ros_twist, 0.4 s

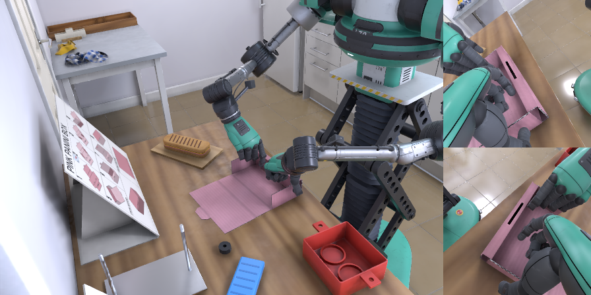R 430 -85 59, -18 -22 -96, -9 97 -20, 47, tips 15 5 123, 15 90 124, 6 43 74, -10 40 66, -21 39 59. L 418 65 37, -13 -6 -99, 14 99 -8, 35, tips 15 -12 112, 16 -80 114, 6 -44 74, -10 -41 66, -22 -40 59. Base. Camera 959 660 690, -42 -72 -55, -83 54 -8

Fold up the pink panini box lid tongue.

right_twist: {linear: {x: 0.079, y: 0.012, z: 0.089}, angular: {x: 0.01, y: -0.13, z: -0.63}}
right_gripper: {position: 0.041}
right_thumb: {thumb_x: 0.002, thumb_y: 0.014, thumb_z: 0.001}
right_index: {index_x: 0.000, index_y: -0.017, index_z: -0.001}
right_middle: {middle_x: 0.000, middle_y: 0.000, middle_z: -0.003}
right_ring: {ring_x: 0.000, ring_y: 0.000, ring_z: 0.000}
right_little: {little_x: 0.000, little_y: 0.000, little_z: 0.000}
left_twist: {linear: {x: 0.054, y: 0.005, z: -0.050}, angular: {x: 0.57, y: -0.08, z: 0.21}}
left_gripper: {position: 0.030}
left_thumb: {thumb_x: 0.000, thumb_y: -0.011, thumb_z: -0.001}
left_index: {index_x: 0.000, index_y: 0.008, index_z: 0.001}
left_middle: {middle_x: 0.000, middle_y: 0.000, middle_z: 0.000}
left_ring: {ring_x: 0.000, ring_y: 0.000, ring_z: 0.000}
left_little: {little_x: 0.000, little_y: 0.000, little_z: 0.000}
cmd_vel: {linear: {x: 0.000, y: 0.000}, angular: {z: 0.000}}
